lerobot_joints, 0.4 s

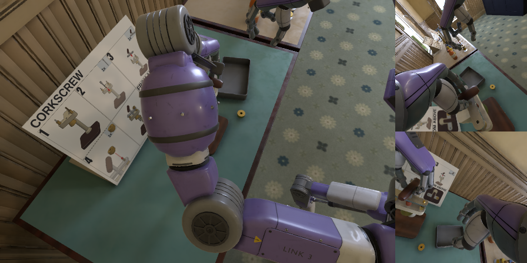R joints 156 49 -85 122 -94 99 -98, 470 -150 312, 0 0 -100, 98 -20 0, 39, tips 15 20 124, 24 74 125, 7 74 125, -10 40 66. L joints 118 18 -45 78 92 -98 -27, 548 4 278, 0 0 -100, -7 100 0, 16, tips 15 -32 124, 23 -63 125, 5 -63 124, -10 -42 56. Torso joints 304. Camera 375 329 702, 25 -40 -88, -87 -48 -3
{"right_j1.pos": 155.8, "right_j2.pos": 49.1, "right_j3.pos": -85.5, "right_j4.pos": 121.7, "right_j5.pos": -94.4, "right_j6.pos": 99.0, "right_j7.pos": -98.4, "right_grip.pos": 41, "right_thumb_x.pos": 14.9, "right_thumb_y.pos": 19.6, "right_thumb_z.pos": 124.2, "right_index_x.pos": 24.2, "right_index_y.pos": 73.7, "right_index_z.pos": 125.1, "right_middle_x.pos": 6.5, "right_middle_y.pos": 73.9, "right_middle_z.pos": 124.8, "right_ring_x.pos": -10.3, "right_ring_y.pos": 40.1, "right_ring_z.pos": 66.1, "left_j1.pos": 117.9, "left_j2.pos": 17.5, "left_j3.pos": -45.1, "left_j4.pos": 77.6, "left_j5.pos": 91.6, "left_j6.pos": -97.8, "left_j7.pos": -26.7, "left_grip.pos": 17, "left_thumb_x.pos": 15.0, "left_thumb_y.pos": -31.6, "left_thumb_z.pos": 123.6, "left_index_x.pos": 23.1, "left_index_y.pos": -62.7, "left_index_z.pos": 125.3, "left_middle_x.pos": 5.0, "left_middle_y.pos": -62.8, "left_middle_z.pos": 124.4, "left_ring_x.pos": -10.1, "left_ring_y.pos": -42.4, "left_ring_z.pos": 55.9, "t1.pos": 304.5}

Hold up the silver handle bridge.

{"right_j1.pos": 155.8, "right_j2.pos": 49.1, "right_j3.pos": -85.5, "right_j4.pos": 121.7, "right_j5.pos": -94.4, "right_j6.pos": 99.0, "right_j7.pos": -98.4, "right_grip.pos": 41, "right_thumb_x.pos": 14.8, "right_thumb_y.pos": 19.6, "right_thumb_z.pos": 124.2, "right_index_x.pos": 24.2, "right_index_y.pos": 73.0, "right_index_z.pos": 125.1, "right_middle_x.pos": 6.5, "right_middle_y.pos": 73.7, "right_middle_z.pos": 124.8, "right_ring_x.pos": -9.9, "right_ring_y.pos": 40.7, "right_ring_z.pos": 65.7, "left_j1.pos": 119.5, "left_j2.pos": 17.1, "left_j3.pos": -44.6, "left_j4.pos": 76.2, "left_j5.pos": 92.2, "left_j6.pos": -98.9, "left_j7.pos": -26.7, "left_grip.pos": 2, "left_thumb_x.pos": 18.4, "left_thumb_y.pos": -62.0, "left_thumb_z.pos": 109.8, "left_index_x.pos": 21.1, "left_index_y.pos": -44.9, "left_index_z.pos": 118.4, "left_middle_x.pos": 5.1, "left_middle_y.pos": -48.3, "left_middle_z.pos": 117.5, "left_ring_x.pos": -10.1, "left_ring_y.pos": -42.4, "left_ring_z.pos": 55.8, "t1.pos": 304.5}
